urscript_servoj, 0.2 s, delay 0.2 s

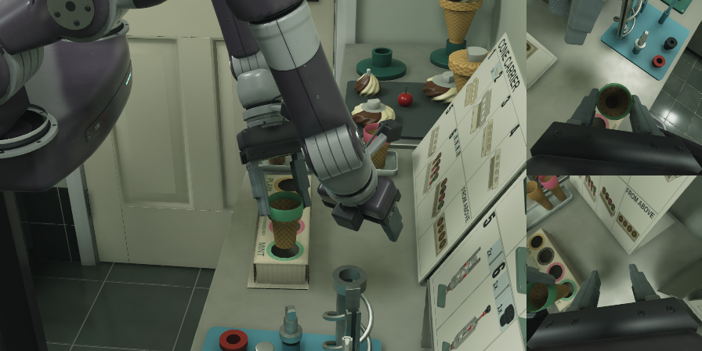R joints 4 59 -2 101 82 32 39, 542 -104 144, 27 50 -82, 88 -48 -1, 52. L joints -21 12 74 75 107 25 31, 406 -38 128, 23 -51 -82, -91 -41 -1, 55. Torso joints 827. Base. Camera 491 -1043 777, -10 85 -51, 99 10 -3
servoj([0.0650, 1.0325, -0.0271, 1.7624, 1.4289, 0.5541, 0.6863]) # right
rq_move(113) # right
servoj([-0.3629, 0.2161, 1.2983, 1.3085, 1.8753, 0.4300, 0.5435]) # left
rq_move(105) # left
set_torso([0.827])
set_base([0.000, 0.000, 0.0000])

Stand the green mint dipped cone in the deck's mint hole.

servoj([0.0649, 1.0338, -0.0277, 1.7609, 1.4269, 0.5545, 0.6888]) # right
servoj([-0.3571, 0.2658, 1.3236, 1.2501, 1.8902, 0.4411, 0.5118]) # left
rq_move(112) # left
